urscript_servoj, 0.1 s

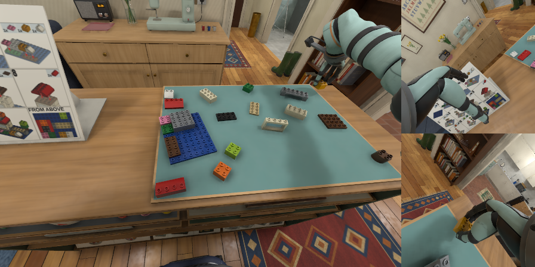R joints 111 65 -96 37 -135 97 -133, 689 -557 59, 0 0 -100, 18 -98 0, 27, tips 13 18 105, 18 58 106, 4 58 105. L joints 132 84 -55 96 145 -136 94, 504 276 332, 0 0 -100, -100 0 0, 81, tips 13 10 103, 18 -89 104, 3 -90 105. Torso joints 105. Base. Head -9 32. Camera 253 -14 344, 62 -13 -77, -14 -99 5
servoj([1.9341, 1.1420, -1.6678, 0.6374, -2.3527, 1.6899, -2.3276]) # right
rq_move(168) # right
set_thumb([0.013, 0.018, 0.105]) # right
set_index([0.018, 0.058, 0.106]) # right
set_middle([0.004, 0.058, 0.105]) # right
servoj([2.2977, 1.4688, -0.9598, 1.6675, 2.5373, -2.3675, 1.6417]) # left
rq_move(0) # left
set_thumb([0.013, 0.010, 0.103]) # left
set_index([0.018, -0.089, 0.104]) # left
set_middle([0.003, -0.090, 0.105]) # left
set_torso([0.105])
set_base([0.000, 0.000, 0.0000])
set_head([-0.1490, 0.5511])

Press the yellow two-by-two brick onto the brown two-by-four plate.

servoj([2.0265, 1.2001, -1.7141, 0.8074, -2.3955, 1.8012, -2.2907]) # right
rq_move(215) # right
set_thumb([0.014, 0.027, 0.103]) # right
set_index([0.018, 0.052, 0.104]) # right
set_middle([0.004, 0.056, 0.105]) # right
set_base([0.000, 0.000, 0.0004])
